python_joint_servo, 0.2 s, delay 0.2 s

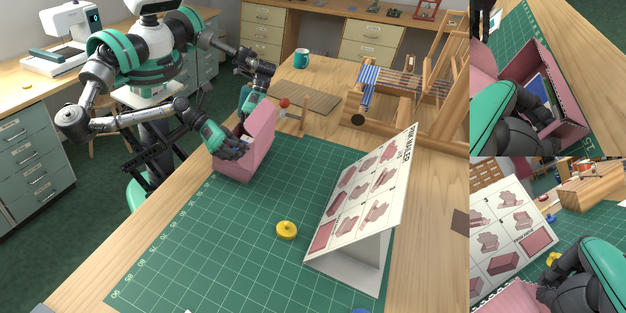R joints 53 63 -45 114 22 -55 125, 630 -250 1047, 67 52 -52, 64 -77 5, 0, tips 15 41 123, 22 52 126, 4 53 123, -12 53 121, -28 50 109. L joints 72 20 -58 83 81 -77 -30, 523 -36 960, 0 1 -100, -13 99 0, 9, tips 14 -34 125, 20 -58 125, 4 -57 125, -13 -57 123, -28 -55 109. Torso joints 249. Base. Camera 979 -888 1615, -39 66 -64, 85 53 3
right.servo_j([0.922, 1.103, -0.791, 1.993, 0.388, -0.966, 2.182])
right.gripper.move(0.000)
right.move_thumb(0.015, 0.041, 0.123)
right.move_index(0.022, 0.052, 0.126)
right.move_middle(0.004, 0.053, 0.123)
right.move_ring(-0.012, 0.053, 0.121)
right.move_little(-0.028, 0.050, 0.109)
left.servo_j([1.263, 0.358, -1.004, 1.454, 1.422, -1.337, -0.527])
left.gripper.move(0.009)
left.move_thumb(0.014, -0.034, 0.125)
left.move_index(0.020, -0.058, 0.125)
left.move_middle(0.004, -0.057, 0.125)
left.move_ring(-0.013, -0.057, 0.123)
left.move_little(-0.028, -0.055, 0.109)
torso.move(0.249)
base.move(0.000, 0.000, 0.000)

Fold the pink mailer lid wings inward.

right.servo_j([0.924, 1.101, -0.792, 1.991, 0.391, -0.967, 2.178])
right.move_thumb(0.021, 0.078, 0.101)
right.move_index(0.018, 0.022, 0.110)
right.move_middle(0.005, 0.046, 0.118)
right.move_ring(-0.011, 0.047, 0.118)
left.servo_j([1.255, 0.513, -0.953, 1.664, 1.394, -1.345, -0.500])
left.gripper.move(0.032)
left.move_thumb(0.014, -0.022, 0.124)
left.move_index(0.020, -0.073, 0.125)
left.move_middle(0.004, -0.073, 0.125)
left.move_ring(-0.012, -0.071, 0.122)
left.move_little(-0.028, -0.075, 0.109)
